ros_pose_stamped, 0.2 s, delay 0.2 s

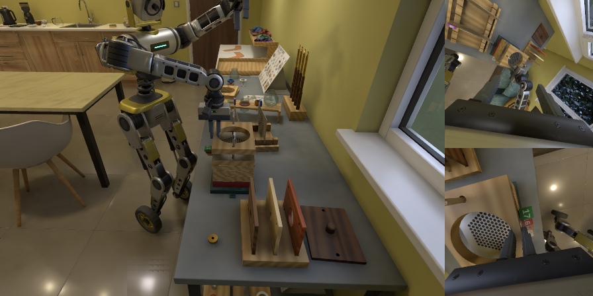R 544 -203 192, 1 0 -100, -86 -50 0, 13. L 498 55 547, 33 -48 -82, 67 -49 56, 75. Base. Camera 988 -859 653, -44 71 -55, 85 53 0
right_pose: {position: {x: 0.5442, y: -0.2033, z: 0.1921}, orientation: {x: -0.867, y: 0.498, z: -0.002, w: 0.002}}
right_gripper: {position: 0.0125}
left_pose: {position: {x: 0.4979, y: 0.0546, z: 0.5473}, orientation: {x: 0.863, y: 0.404, z: 0.049, w: 0.300}}
left_gripper: {position: 0.0752}
base: {forward: 0.0000, left: 0.0000, turn_left: 0.000}

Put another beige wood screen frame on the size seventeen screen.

right_pose: {position: {x: 0.5446, y: -0.2044, z: 0.1675}, orientation: {x: -0.868, y: 0.497, z: -0.002, w: 0.000}}
right_gripper: {position: 0.0285}
left_pose: {position: {x: 0.4976, y: 0.0542, z: 0.5475}, orientation: {x: 0.863, y: 0.404, z: 0.049, w: 0.300}}
